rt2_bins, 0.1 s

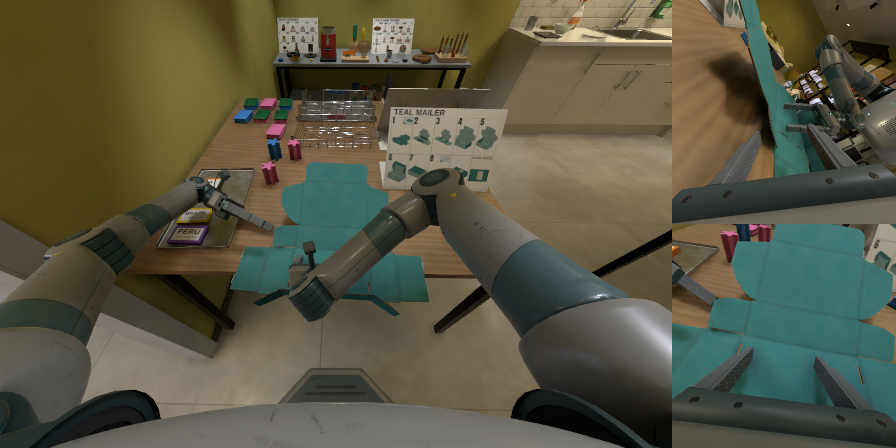R 491 46 800, 73 -1 -68, -1 -100 0, 112. L 591 229 844, -39 -89 -23, -52 1 85, 84. Base. Head 0 50. Camera 132 2 1400, 64 0 -77, 0 -100 0

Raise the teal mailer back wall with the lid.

0 128 128 128 128 128 128 32 128 128 128 128 128 128 88 128 128 128 128 128
